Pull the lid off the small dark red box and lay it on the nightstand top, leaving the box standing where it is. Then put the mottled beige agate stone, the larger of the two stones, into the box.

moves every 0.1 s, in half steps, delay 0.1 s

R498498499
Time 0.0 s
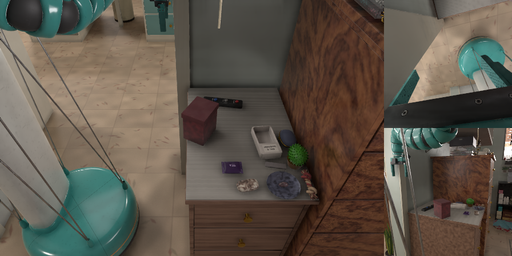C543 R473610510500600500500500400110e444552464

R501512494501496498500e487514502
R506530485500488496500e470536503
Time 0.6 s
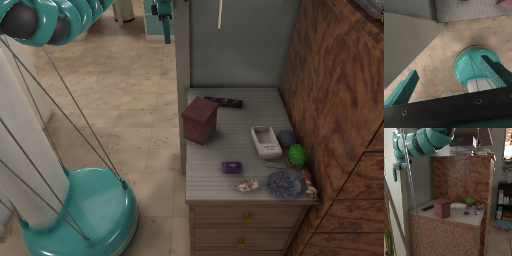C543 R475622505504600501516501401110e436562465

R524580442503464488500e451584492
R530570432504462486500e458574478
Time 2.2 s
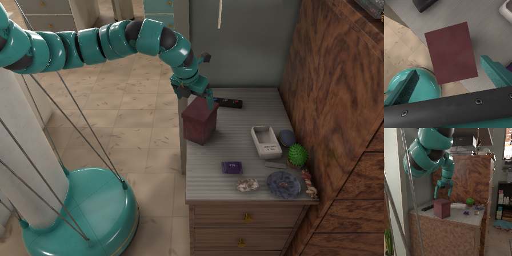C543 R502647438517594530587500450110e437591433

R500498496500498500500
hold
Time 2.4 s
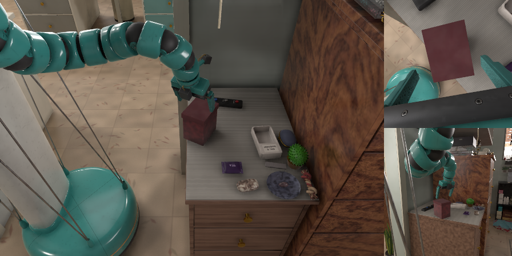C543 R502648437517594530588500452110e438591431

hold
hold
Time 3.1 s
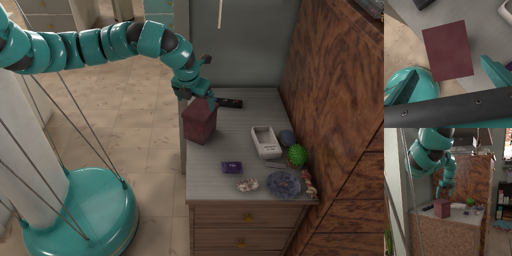C543 R502647437517594530588500452110e439591431

R499498502
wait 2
R502510508506500497500
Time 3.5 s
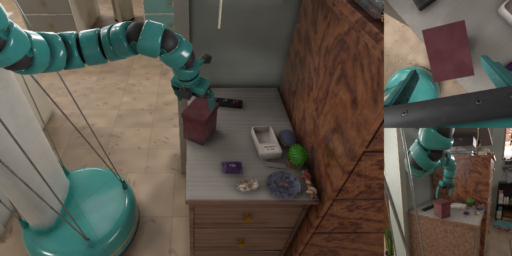C543 R502647437517594530588500452110e439591431

R511524518517500491500
R512534523523500488500
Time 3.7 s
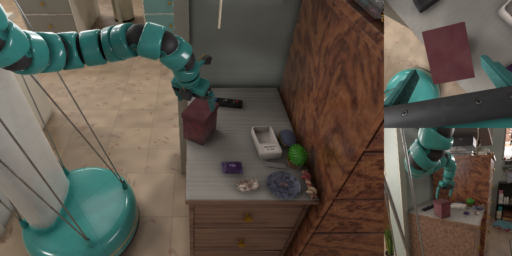C543 R503649438518592533588500452110e438591431

R512540523524500486500e483542474
R508538521520500489500e485544475
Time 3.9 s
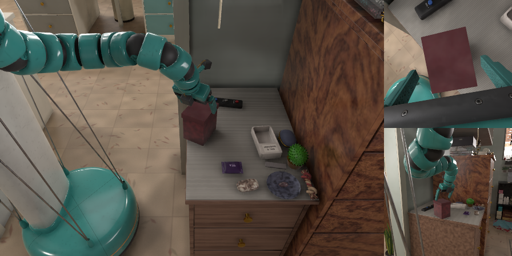C543 R505653440522588541588500452110e438594429

R505532515515500490500
R503518511
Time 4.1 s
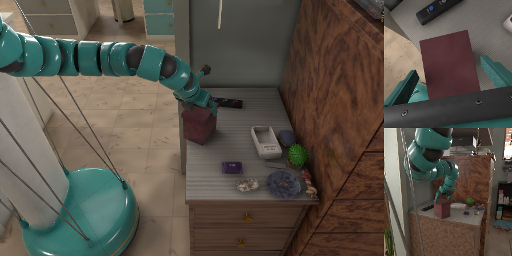C543 R506657442525585547588500452110e436598426

hold
hold
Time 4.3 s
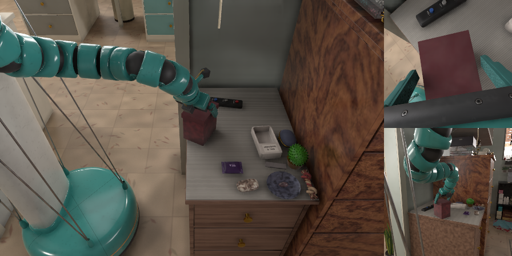C543 R506659443527583549588500452110e436600425

R498500503501500498474
hold
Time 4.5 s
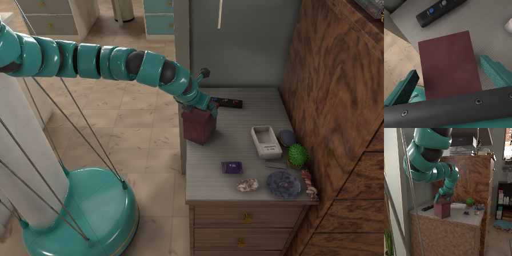C543 R506659443527583549588500452110e436600425

R499498502
hold
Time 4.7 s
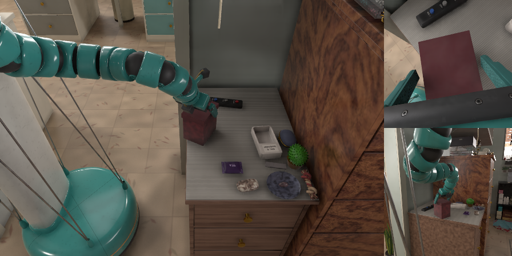C543 R506659443527583549588500452110e435601425

hold
hold
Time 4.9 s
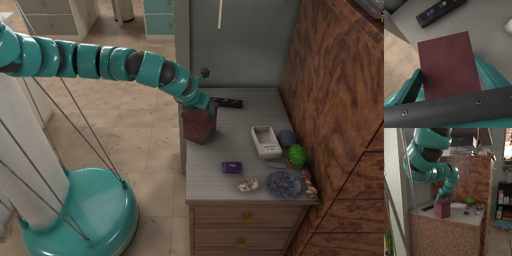C543 R506659443527583549588500452090e435601425

hold
R497500501500500500493
R497500501500500500504
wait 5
R499490502
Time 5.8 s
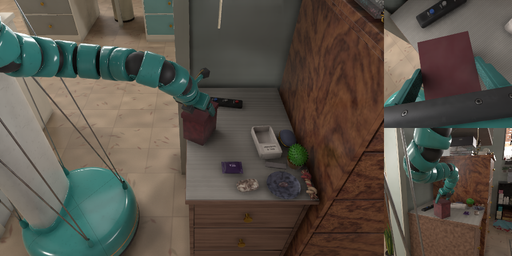C543 R506659443527583549588500452089e435601425

R497480501
R500468500
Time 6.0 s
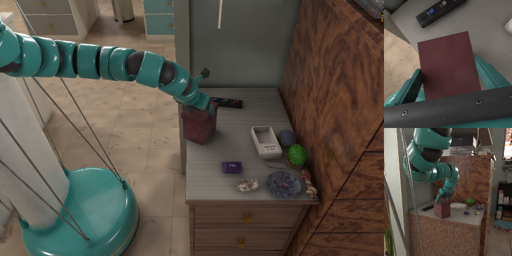C543 R506658443527583549588500452089e435600425

R500464500
R500466500
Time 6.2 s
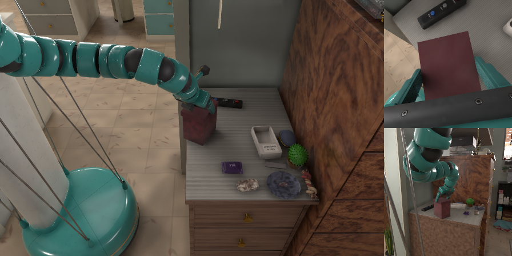C543 R506655443527583549588500452089e435599425

R499472502
R498484503
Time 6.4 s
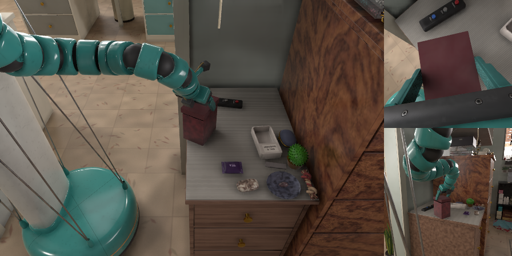C543 R506651443527583549588500452089e436597426

hold
hold
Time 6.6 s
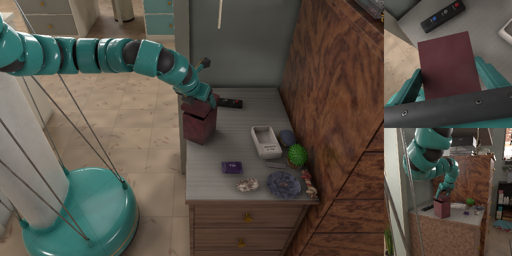C543 R506649443527583549588500452089e436596426

hold
R522496499500496500500
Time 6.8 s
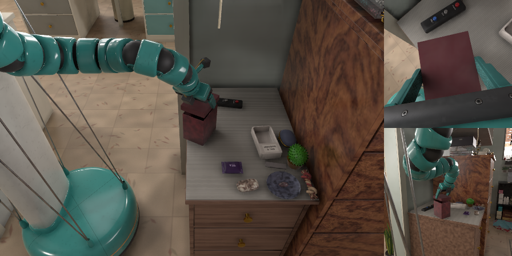C543 R506649443527583549588500452089e436596426

R547492495500492500500
R574490492500488500500
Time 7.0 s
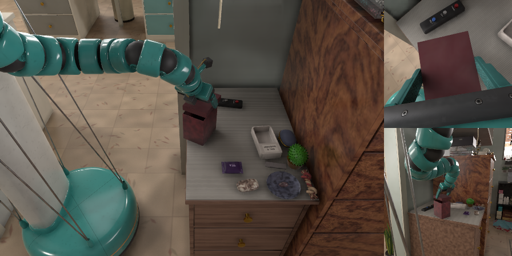C543 R509649443526583550589500454089e438596426

R589486490501486498500
R587496486501486498500
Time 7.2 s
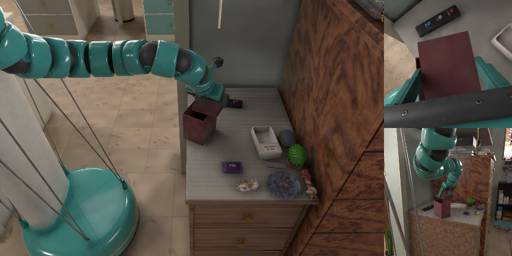C543 R518649442523583551591500458089e446596421

R579508484501486498500
R564530486501488498500
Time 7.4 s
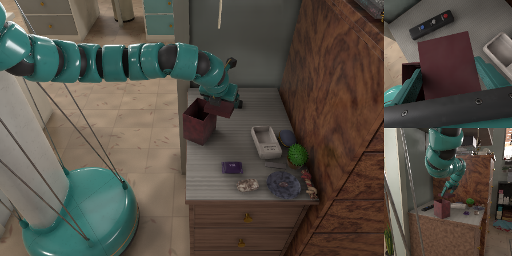C543 R527649441520583552593500463089e456594413

R543562490501490498500
R522588494e539542449
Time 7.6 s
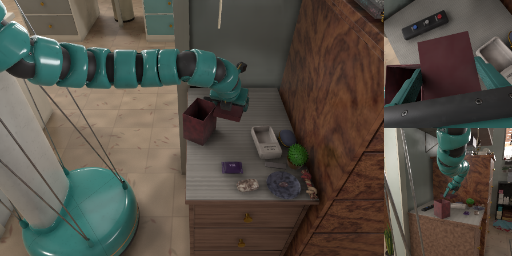C543 R533654440517583553595501468089e465593404

R509598496501498498500e526552467
R508594498e525538477
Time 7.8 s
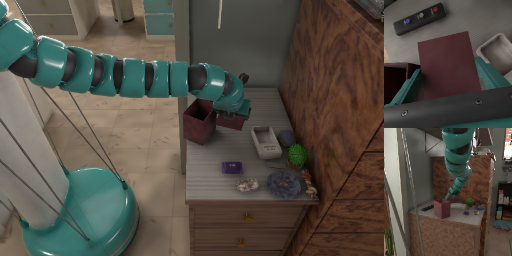C543 R535664440516583554595501470089e470596398

R501580494e525518480
R500560496e528502488
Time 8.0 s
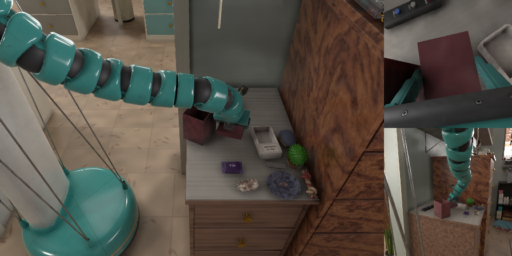C543 R536674439517583554595501470089e473600394

R497550501e535490492
R500538500e536482498
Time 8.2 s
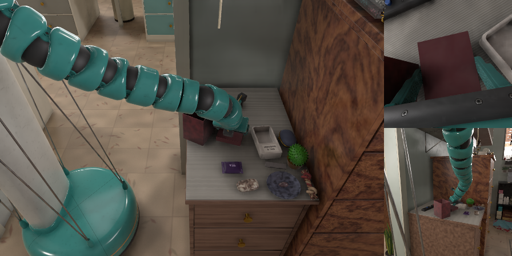C543 R535680439517582554595500470089e476600393

R498524499497500501514e526486503
R500506500498500499509e513490505
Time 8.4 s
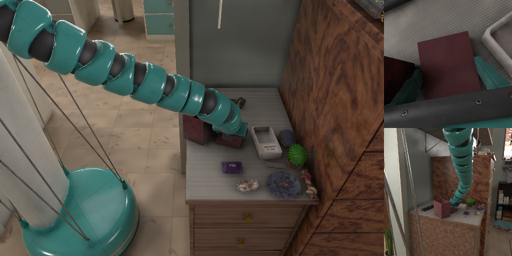C543 R536684439517582554595500470089e479599392

Re503496502
hold
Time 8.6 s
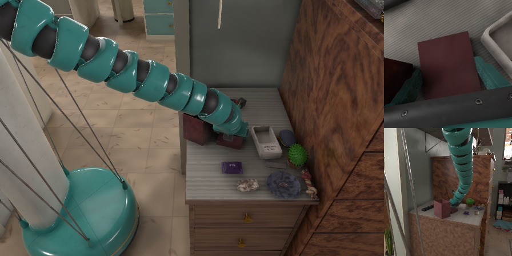C543 R536684438517583554595500469089e481598393

hold
hold
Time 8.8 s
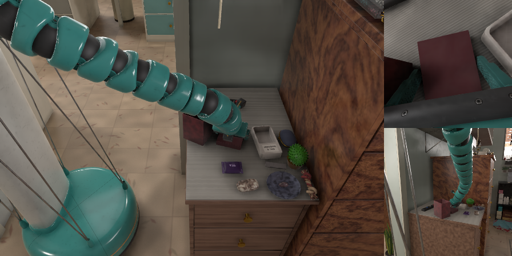C543 R536685438517583554595500469098e481598393

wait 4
R497496501
hold
